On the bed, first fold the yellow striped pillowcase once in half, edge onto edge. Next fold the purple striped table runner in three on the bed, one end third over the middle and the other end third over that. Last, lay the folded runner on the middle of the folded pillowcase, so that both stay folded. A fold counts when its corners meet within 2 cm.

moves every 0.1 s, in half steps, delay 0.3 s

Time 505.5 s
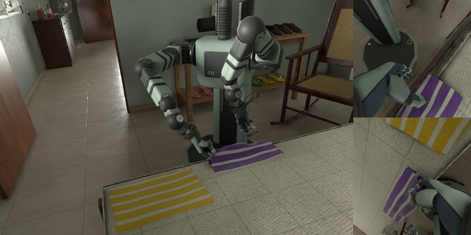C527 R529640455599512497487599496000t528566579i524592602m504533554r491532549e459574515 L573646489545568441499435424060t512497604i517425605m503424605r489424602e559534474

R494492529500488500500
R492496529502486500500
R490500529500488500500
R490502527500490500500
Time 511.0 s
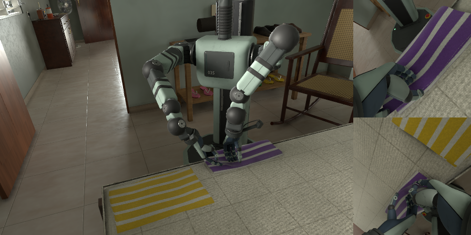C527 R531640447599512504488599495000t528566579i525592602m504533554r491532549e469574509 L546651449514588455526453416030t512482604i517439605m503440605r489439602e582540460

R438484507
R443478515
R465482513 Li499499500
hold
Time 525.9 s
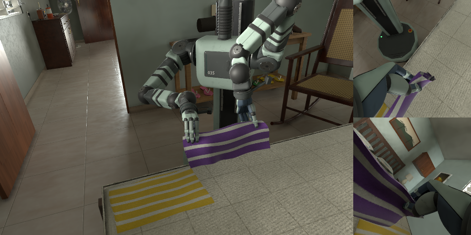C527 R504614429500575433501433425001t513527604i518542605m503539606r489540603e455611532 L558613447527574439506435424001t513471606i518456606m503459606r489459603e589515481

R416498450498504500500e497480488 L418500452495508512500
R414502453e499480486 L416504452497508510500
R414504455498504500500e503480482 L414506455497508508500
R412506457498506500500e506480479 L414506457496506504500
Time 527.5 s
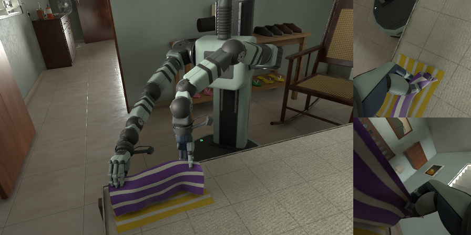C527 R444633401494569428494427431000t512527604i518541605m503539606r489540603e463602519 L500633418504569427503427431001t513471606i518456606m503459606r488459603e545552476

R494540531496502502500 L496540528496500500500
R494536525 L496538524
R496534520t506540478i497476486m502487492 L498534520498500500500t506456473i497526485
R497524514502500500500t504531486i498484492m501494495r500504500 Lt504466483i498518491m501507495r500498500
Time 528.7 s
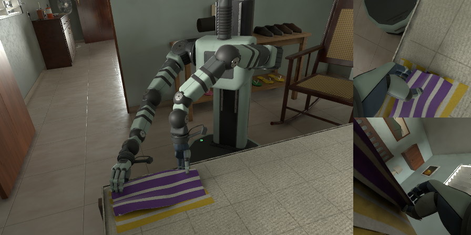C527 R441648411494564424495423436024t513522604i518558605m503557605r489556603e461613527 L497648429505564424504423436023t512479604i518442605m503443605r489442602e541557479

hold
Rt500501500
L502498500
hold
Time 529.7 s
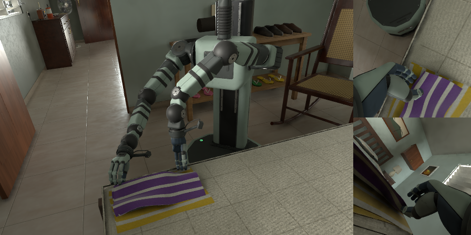C527 R438646419494564424495423436026t513520605i517559606m503559605r489559602e454616538 L494646437505564423503423436027t512480604i518441605m503441605r490440602e539554482

R506468520512500499500t500497500i500503500m500503501r500503500 L499468518512500501500t500504500i500496500m500496500r500496500
R511438539522500498500t500499500i500501500m500501501r500502500 L499440536522500502500t500502500i500498500m500498500r500498500
R518422551524500498500t500496500i500504500m500504500r500505500 L505424544524500502500t500505500i500495500m500495500r500495500e529450492
R526428548524500498500t500499500i500501500m500500499r500501500 L514430545522500500500t500502500i500499500m500499500r500499500e535452491
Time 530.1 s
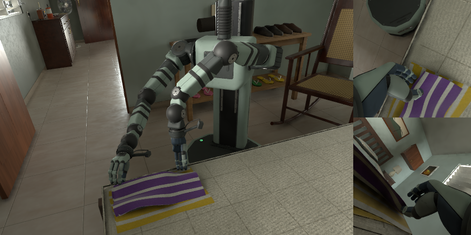C527 R439646419494565425494424435026t513520605i517559606m503559605r489559602e454616538 L495646437505565424503424435027t512480604i518441605m503441605r490440602e539554482

R530426544520500498500t500496500i500504500m500503500r500503500 L523430542520500500500t500505500i500496500m500496500r500496500
R534428543518498499500t500499500i500500499m501500500r501500500e472462522 L529430542518500501500t500501500i500499500m500499500r500499500
R536426543518498499500t500496500i500504500m500504500r500503500e477464516 L531428542518500503500t500504500i500496500m500495500r500496500
R535430541516498499500t500494500i500506500m500506500r500506500e479456508 L531432540516500501500t500506500i500494500m500494500r500494500
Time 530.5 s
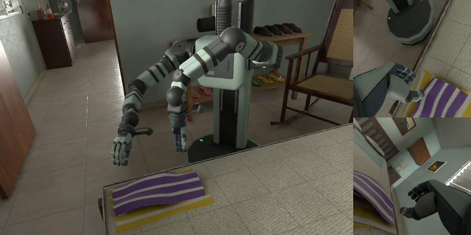C527 R443630430494578437493437423032t512517605i518562606m503562605r489563602e441607549 L496630447504577436504436423035t512484604i518437605m503437605r489436602e546543480

R522458526510500499500t500492500i500508500m500508500r500508500e486466503 L522458524510500499500
R509486509 L509486509
Rr500503500 L500500502502498500500
L500500500
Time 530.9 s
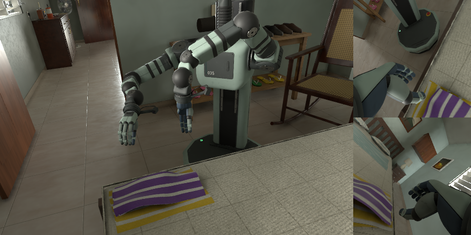C527 R450616439495584446493446416042t512512605i518567606m503567605r489567602e435598553 L502616455503584446504446416045t512489604i518432605m503432605r489431602e556531480

hold
hold
L504498500
R504498498 L504498500
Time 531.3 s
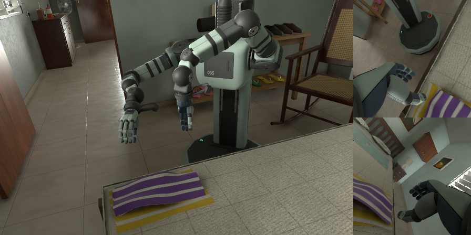C527 R450616439495585447492447415050t512508605i518571605m503571605r490571602e435597554 L502616456503585447505447415049t512492604i518430605m503430605r489429602e557530480

L504498500
hold
hold
hold
R504518496492490501500i500501500m500501500r500501500 L480518479489502509500t501502500i500498500m500498500r500498500
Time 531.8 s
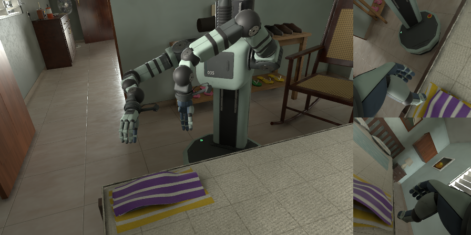C527 R450616439496585447493447416050t512508605i518571605m503571605r489571602e435597553 L502615456503585447505447415049t512492604i518430605m503430605r489429602e557529480

R503538490484482499500t500498500i500502500m500502500r500502500 L460538457479502516500t501501500i500499500m500499500r500499500
R501548486480482500500 L452546450477502518500t500504500i500496500m500496500r500496500
R503546486478482500500 L452544450477502518500t500501500i500499500m500499500r500499500
R507546485480482500500i500501500m500501500r500501500 L454544453477502516500t500504500i500496500m500496500r500496500
R505546486482484499500e523538488 L456544457481500512500
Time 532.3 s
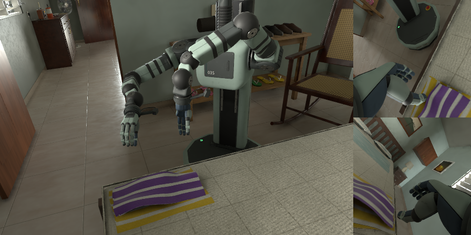C527 R450620438500582442498442418052t512507605i518572605m503572605r489572602e435599555 L498619451498581441507441420051t513493604i518429605m503429605r489428602e555532479

R507548485482486499500 L459546463485500509500
R509546485484490499500 L463546469489500507500
R511544485488492499500 L472542474
R509542485492494499500 L478540478496500500500
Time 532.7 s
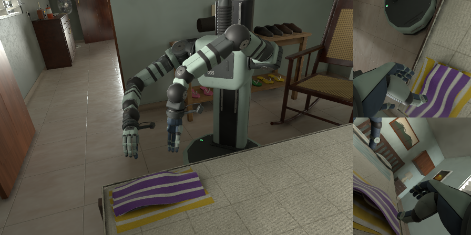C527 R451630434508573432508431428054t512506605i518573605m503573605r489573602e439607554 L487629440490570429514431429058t513496604i518425605m503425605r489425602e548542479

R509540483494496498500 L484538481
R509534485 L491532485
R507518491 L499518492
hold
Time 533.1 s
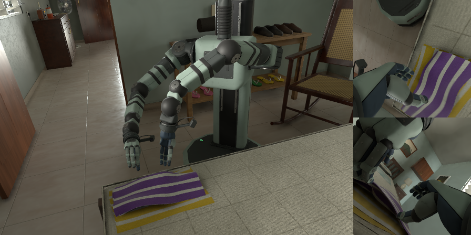C527 R453640430514566426512425436055t512506605i518573605m503573605r489573602e444612550 L480639434488566426516427433060t513497604i518424605m503424605r489424602e541554480

hold
hold
hold
hold
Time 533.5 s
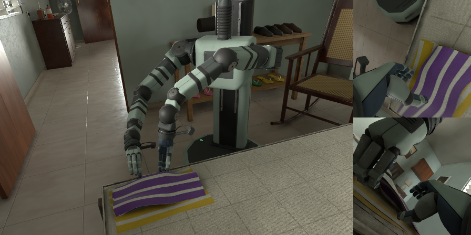C527 R454645428515564425512424437055t512506605i518573605m503573605r489573602e447615547 L478643431488565425515427434060t513497604i518424605m503424605r489424602e539560480

R500498500
R498498500
hold
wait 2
R507500483 L503502484
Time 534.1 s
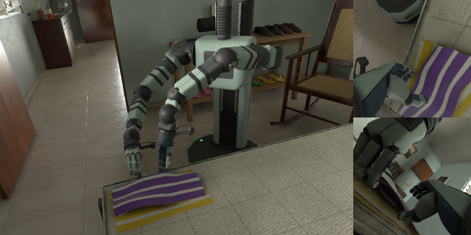C527 R453645428515564425512424437055t512506605i518573605m503573605r489573602e447614546 L478643431488565425516427434060t513497604i518424605m503424605r489424602e539560480

R511502467 L506506469
R515500459 L511506463
R509496461t500501500i500499500m500499500r500499500 L517500465t500498500i500502500m500502500r500501500
R500496470500504500500t501503500i500498500 L524496476500500500500t500495500i500503500m500501500r500502500
R488496479500508500500t501510500i500494500m500497500r500497500 L531498491500500496500t500498500i500502500m500501500r500501500
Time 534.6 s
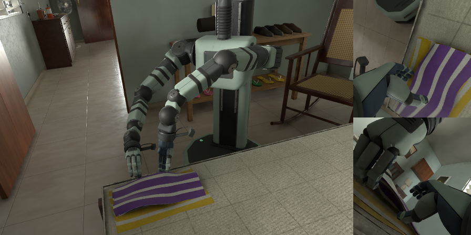C527 R454645424515564425512424437055t512506605i518573605m503573605r489573602e449614542 L479644428488565425515427434060t513497604i518424605m503424605r489424602e539562479

R481496487500508502500t500502500i500497500 L536496503500498494500t500498500i500502500r500503500
R475494492500510502500t500506500i500496500m500497500r500495500 L537494511499496492500t500491500i500506500m500504500r500506500
R475496494500510500500t501515497i500490499m500493499r500493500 L537496513501494492500t500499500i500502500m500501500r500501500e513486491
R476498496500510500500t500501500i500497500m500497500r500498500 L537498513503496492500t500497500i500504500m500504500r500502500
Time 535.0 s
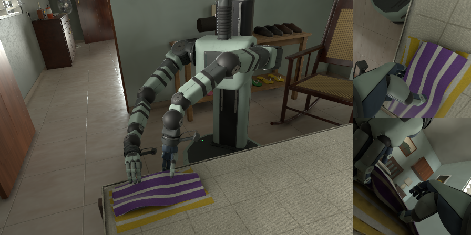C527 R454645417513565425510424436050t513509605i518571605m503572605r489572602e454613535 L483644423489566425515427434055t513494604i518427605m503426605r489425602e541562477

R478498498500510500500t499500500i500499500r500497500 L533498513501498492500t500499500m500501500r500504500
R482498499500508500500t499493501m500500501r500500501 L527498514499498492500t501489499i500507500m500503500r500507500
R490498501m500499500r500499500 L517498509500498494500t500499500i500501500r500502500
R498498500498502500500i500501500 Lt500496500i500503500m500503500r500502500
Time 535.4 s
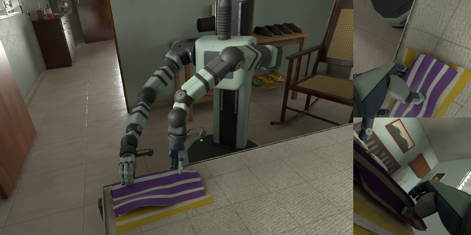C527 R448644415507565424506424436032t514520604i518563605m504566605r489566602e455612533 L491644425495567426512427433049t513490604i518430605m503428605r489428602e544557475

Lt499505500i500498500r500499500
hold
hold
hold
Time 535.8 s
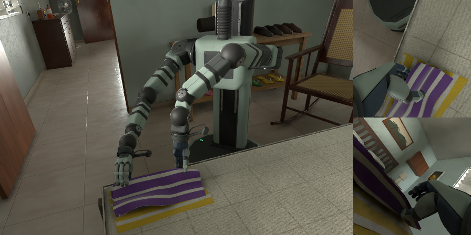C527 R445644415505564423503423436040t513513605i518565605m504566605r490566602e455612533 L495644426499567425510426434041t513486604i518434605m503431605r489433602e544555475

hold
L502500504
hold
hold
hold
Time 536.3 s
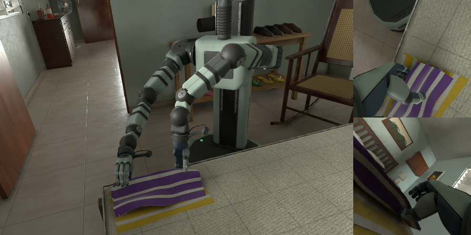C527 R445645415505564423503423436040t512513605i518565605m504566605r490566602e456612533 L495644426499567425510426434044t512489604i518433605m503432605r489432602e544555475

R504500502t500502500i500499500m500499500r500499500 L502500500t500498500i500501500m500502500r500502500
Rt500505499i500498500r500496500 Lt500496500i500502500m500501500r500504500
R504502502t501518496i500490499m500495499r500495500 L502502502t501482498i500510499m500505499r500505500
R502502500t500502500i500498500m500497500r500498500 L502502502t500498500i500502500m500503500r500502500
R502502500t500500501i500497500m500495500r500497500 L502504502t500498500i500504500m500505500r500503500
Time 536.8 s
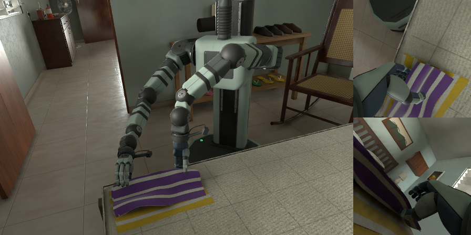C527 R445645415505564423503423436039t512514605i518565605m504565605r490565602e456612533 L495644427499567425510426434043t512489604i518433605m503433605r489433603e544555475

R502502500t500503500i500497500m500498500r500495500 L504504500t500499500i500501500m500501500r500504500
R502502502t502520495i500489498m500495499 L504502502t501483496i500510498m500504499r500505500
R502500504t500501500i500499500m500498500r500498500 L502500504t500500501i500501500m500502500r500503500
Rt500497502i500499501m500496501r500498500 L500500504t500500501i500503501m500504500r500504500
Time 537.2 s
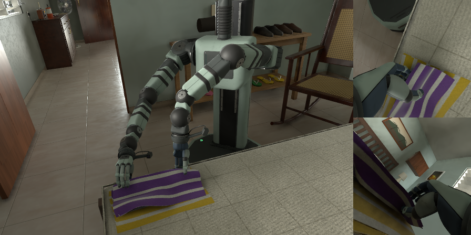C527 R445646414505564423503423436028t513520604i518560605m504561605r490561602e456613532 L495645427499567425510426434032t512482604i518438605m503437605r489437603e544556475

R500500504t499496502i500501501m500500501r500497500 L502502504t500503502i500501501m500504501r500504500
Rt501513496i500491498m500497499r500496500 L502502504i500504500m500504500r500504500
R502500504t500501500i500499500m500498500r500498500 Lt500496500i500505500m500505500r500505500
Rt500499501i500498501m500495500r500497500 L502502504t500496500i500505500m500505500
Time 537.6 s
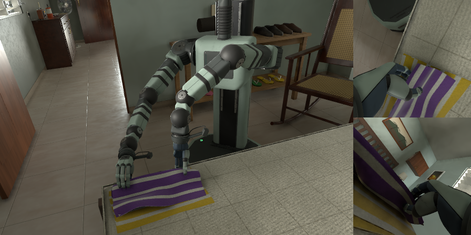C527 R445646415505564423503423436019t513525604i518556605m504557605r490557602e457613532 L495646427499567425510426434023t513477604i518442605m503440605r489442603e544556475

R502500504t499495502 L502502504m500505500
Rt500502499i500498499m500499499r500497500 Lt501488497i500506498m500503499r500504500
Rt502518493i499489496m500495498r500495500 Lt503475490i499514495m500507497r500505500
Rt500501500i500497500m500499500r500499500 Lt504467482i499519492m501510496
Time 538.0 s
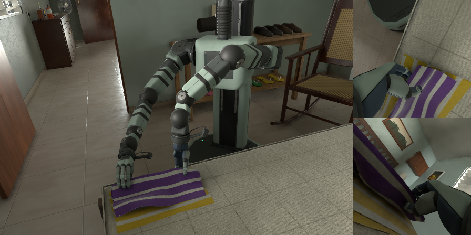C527 R445647415505564423503423436012t513528604i518553605m504554605r490553602e457613532 L495647428499567425510426434014t513473604i518448605m503446605r489448603e544556475

Rt499499502i500499501m500497501r500496500 Lt505468480i499520491m501509496
Rt500494502i500503501m500498502r500494500 L502500502t505468479i499520490m500509496r500503499
R502498502m500496501 Lt505468479i499521490m500509496
Rm500495500r500494500 Lt505467479i499521490r500503499
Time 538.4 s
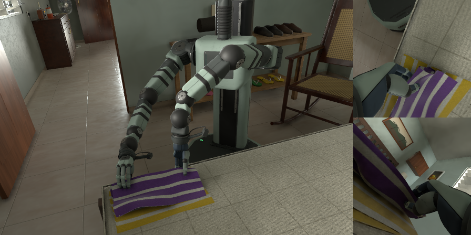C527 R445647415505564423503423436006t513532603i517549605m504551604r489550602e457613532 L495647428499567425510426434002t513466603i517452604m504451604r489452603e544556475

Rm500494500r500494500 Lm501509496
Rm500494500r500494500 Li498522489m500510496r500503500
Rm500494500 Lt505466478m500510496r500503500
Rt500502499i500499499r500499499
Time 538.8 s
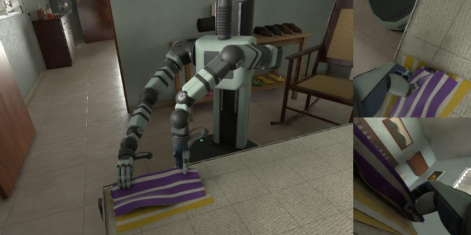C527 R445647415505564423503423436010t513527605i517552606m504547606r489544603e457613532 L495647428499567425510426434001t514466603i518452605m504452604r489453602e544557475

Rt501518494i500490497m500495497r500502499 Li499523489r501503499
Rt504532485i499482493m501492494
Rt506540476i499478489m501488491
Ri500482491 Lt505465477i499523488m501510495r500503499
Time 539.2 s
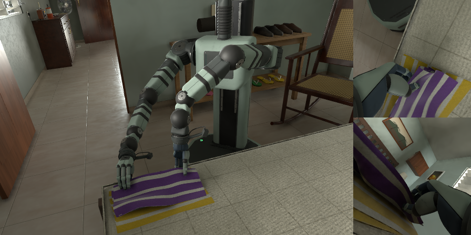C527 R445647415505564423503423436008t513526605i517551605m503541606r489539602e457613532 L494647428499567425510426434001t513466603i517452605m503453604r489454603e544557475

Rt505537477i500483491 L504498502
Rm500486492r501498500
Ri500482491m501485492r501497500
Lt506464477
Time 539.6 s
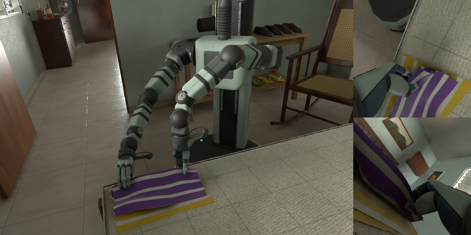C527 R445647415505564423503423436001t513531604i516545603m504544606r489543602e457613532 L495647428499567425510426434001t513466603i517453605m503453604r489455603e544557475

Rt505537477
R502494502i499481490r500497499 L502496502
R500484504m502485491r500497499 L500486506498500500500m501510495r501503499
R499472508t505538477e487500513 L499474510
R499466508 L499468514498500500500
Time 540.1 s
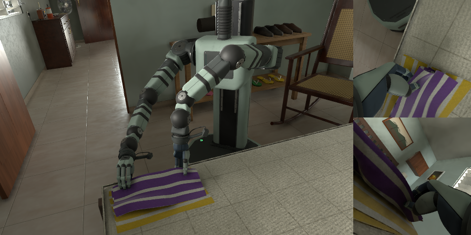C527 R445647415505564423503423436001t514531604i517545604m503543606r489542603e457613532 L495647428499567425510426434001t513466603i517453605m503453604r489455603e544556475

R499468508 L501470514498500500500
R498478504m501484491r501496499 L501482508
Rt505538476r502492496
R502498502
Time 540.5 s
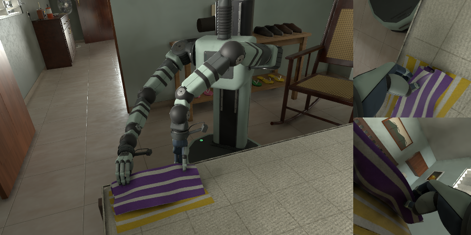C527 R445643416504564423503423436001t514531604i517545604m503543606r489542603e454613535 L494642430499566425510425435001t513466603i517452605m502453604r489455603e544553476

Rm501484491r502492496
hold
Ri499480489r501494497
hold
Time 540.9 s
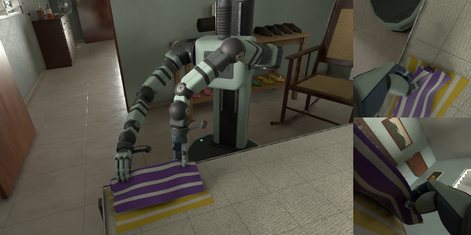C527 R445640417505564423503423436001t514531604i518546604m504543606r489540603e452612537 L494640430499565424510425435001t513466603i517453605m502453604r489455603e544551477

hold
Ri499479489r502494497
R500492502 L502492502
R498466506 L503466510496500500500
R497436510500502500500 L501438516494500500500
R496424506498504500500 L503426510492500501500
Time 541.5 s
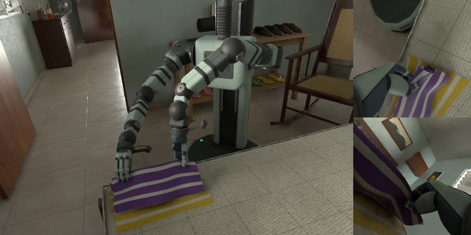C527 R445640417505564423503423436001t514531604i517546604m503543606r490539603e452612537 L494640430499565424510425435001t513466603i517453605m502453604r489455603e544551477

R502428494498506500500e490484499 L506430498494500500500
R508440475496510500500 L512444477496500500500
R513452461494512500500 L515454461494500500500
R518468448494514500500 L520468450494498498500
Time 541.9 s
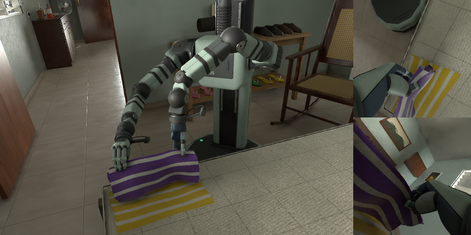C527 R444630418504564423503423437001t514531604i518546604m503543606r490539603e447609540 L494629432499562422510422438001t513466604i517453605m502453604r489455603e546543480

R520480444496514500500m502484491 L522482446494498498500
R520492442496514500500 L522496444
R516502447496514500500 L522504446496500500500
R516510453498514500500t505539476 L520512452
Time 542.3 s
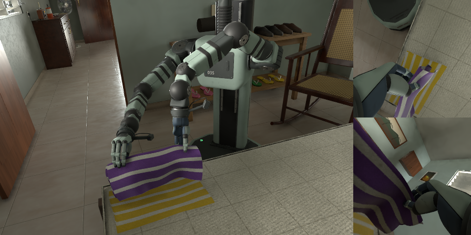C527 R447619409497561420497420440001t514531604i518546604m503543606r490540603e450607534 L497619423500559419510419442001t513466604i517453605m502453604r489455603e548539481

R513512463500512500500 L517514463
R506508479 L510510479
hold
Rt505540475
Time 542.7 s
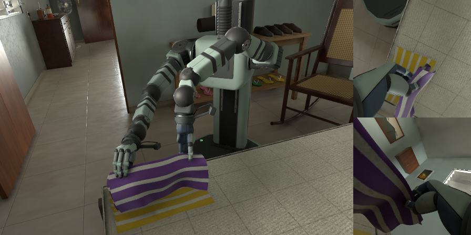C527 R451620397490559420492419442001t514531604i518545604m503543607r490540603e462605521 L500620412500557418510418443001t513466604i517453605m502453604r489455603e548542477

R498498504 L504500504
hold
hold
hold
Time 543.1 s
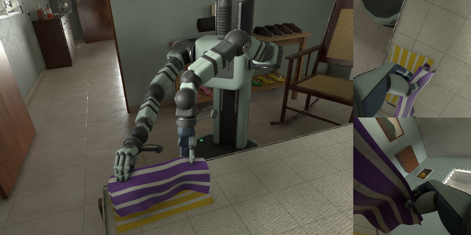C527 R451621395488559420491419442001t514531604i518545604m503543607r490540603e467604518 L501621410500557418510418444001t513466604i517453605m502453604r489455603e548544476

hold
hold
hold
hold
hold
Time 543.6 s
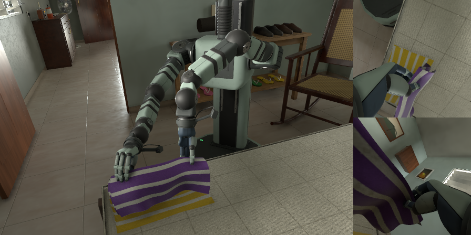C527 R451621395488559420491419442001t514531604i518545604m503543607r490540603e467604518 L501621410500557418510418444001t513466604i517453605m502453604r489455603e549544476

hold
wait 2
R496512500 L506514500
R496526500 L508526499
R495534508500500500500 L506536506e499526488
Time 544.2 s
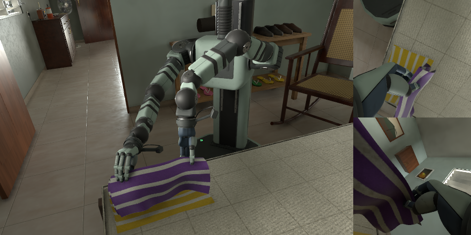C527 R451621395488559420491419442001t514531604i518545604m503543607r490540603e467604518 L501621410500557418510418444001t513466604i517453605m502453604r489455603e549544476

R490536523500496500500 L501538518e497524490
R485534533500492500500 L495536533500498500500
R481530542500490500500 L491534541500496500500
R482532546500490500500 L492536545502496500500
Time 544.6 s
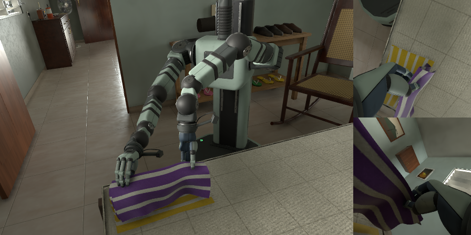C527 R451627396489559420492419441001t514531604i518545604m503543607r490540603e469604516 L501627410500557418510418443001t513466604i517453605m502453604r489455603e549547475

R482534548502488500500 L492538547504496500500
R481536544504486500500 L491540543504496500500
R483540541506486500500 L493542541506496502500
R487540535506488500500 L495544535506496502500
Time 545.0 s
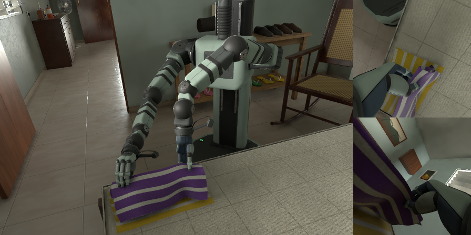C527 R449633403495559420496419441001t514531604i518545604m503543607r490540603e463609523 L499633417502557418512418443001t513466604i517453605m502453604r489455603e547549476

R488538527504490500500 L496542526506498500500
R492534521504492500500 L500536520504498500500
R495524514506496500500 L501526514504498502500
R497512510 L503516510i499524488
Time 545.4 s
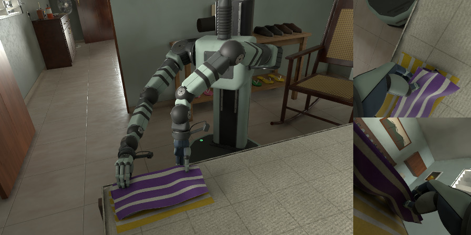C527 R446643412504562422503422438001t514530604i518545604m503542607r490540603e458611529 L496643426504561421514421440001t513466604i517453605m502453604r489455603e544553477

Lr501508496
hold
Lm502511494
Lt506463476
